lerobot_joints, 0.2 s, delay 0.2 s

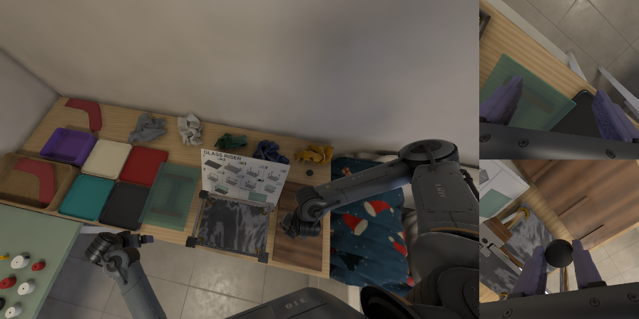R joints 58 51 -116 130 -58 -47 33, 182 -216 240, 0 0 -100, -81 -59 -1, 36. L joints -14 -5 23 108 19 -93 -43, 304 394 204, 0 0 -100, 0 100 0, 94. Torso joints 679. Base. Head -17 68. Camera 215 -17 1027, 36 -11 -92, -30 -96 0
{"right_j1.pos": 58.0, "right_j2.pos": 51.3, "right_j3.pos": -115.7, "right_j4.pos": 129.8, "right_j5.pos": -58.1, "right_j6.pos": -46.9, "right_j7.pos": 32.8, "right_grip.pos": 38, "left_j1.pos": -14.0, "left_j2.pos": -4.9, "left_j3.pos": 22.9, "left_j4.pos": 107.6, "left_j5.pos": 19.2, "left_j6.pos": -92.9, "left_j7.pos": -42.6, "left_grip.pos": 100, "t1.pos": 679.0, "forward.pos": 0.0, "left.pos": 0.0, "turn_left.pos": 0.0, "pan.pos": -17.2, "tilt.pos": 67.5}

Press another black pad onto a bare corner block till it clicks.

{"right_j1.pos": 58.0, "right_j2.pos": 21.4, "right_j3.pos": -119.7, "right_j4.pos": 131.2, "right_j5.pos": -79.4, "right_j6.pos": -49.5, "right_j7.pos": 69.3, "right_grip.pos": 27, "left_j1.pos": -14.0, "left_j2.pos": -4.9, "left_j3.pos": 22.9, "left_j4.pos": 107.7, "left_j5.pos": 19.3, "left_j6.pos": -93.0, "left_j7.pos": -42.6, "left_grip.pos": 100, "t1.pos": 678.5, "forward.pos": 0.0, "left.pos": 0.0, "turn_left.pos": 0.0, "pan.pos": -17.2, "tilt.pos": 67.5}
